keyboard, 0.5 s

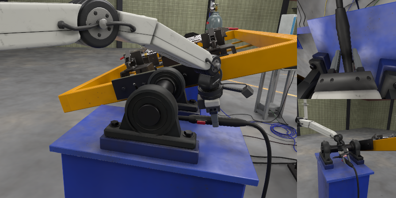R 217 272 662, 31 92 24, -17 30 -94, 30. Camera 343, 1 31 95, 100 -4 0

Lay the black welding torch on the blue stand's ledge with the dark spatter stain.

> d14 r25 w1 i1 l2 x30
